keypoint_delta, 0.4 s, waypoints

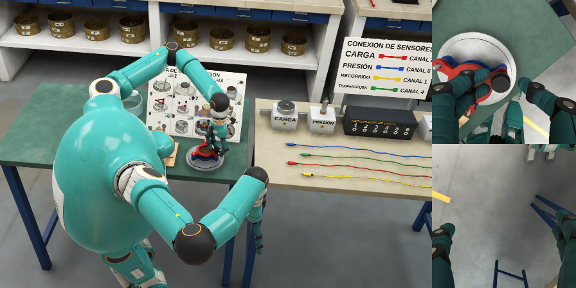R 144 1099 837, 0 100 0, -42 0 91, 126, tips 0 -75 146, 12 74 147, -12 74 147. L 53 1173 1294, 0 100 0, 59 0 -81, 36, tips 0 27 146, 12 -26 147, -12 -26 146. Base. Camera 1260, 3 66 75, 100 -4 0

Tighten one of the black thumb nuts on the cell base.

R500501499i500500500m500500500 L502500502528500540472500460t500500500i500500500m500500500 B500500500
